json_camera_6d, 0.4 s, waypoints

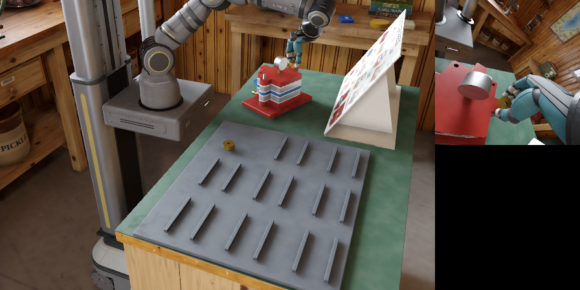R 243 -262 1369, 1 84 55, -31 -52 80, 23, tips 13 21 104, 18 56 105, 4 58 105. Base. Camera 657, -1 -84 -55
{"arm": {"position": [0.243, -0.262, 1.369], "rotation": [-0.952, 0.174, -0.254, -0.307, -0.521, 0.796], "gripper": 0.023, "thumb": [0.013, 0.021, 0.104], "index": [0.018, 0.056, 0.105], "middle": [0.004, 0.058, 0.105]}, "base": [0.000, 0.000, 0.000]}

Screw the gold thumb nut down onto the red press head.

{"arm": {"position": [0.243, -0.263, 1.370], "rotation": [-0.985, -0.088, 0.146, 0.171, -0.540, 0.824], "gripper": 0.008, "thumb": [0.015, 0.042, 0.098], "index": [0.017, 0.044, 0.101], "middle": [0.004, 0.050, 0.102]}, "base": [0.000, 0.000, 0.000]}
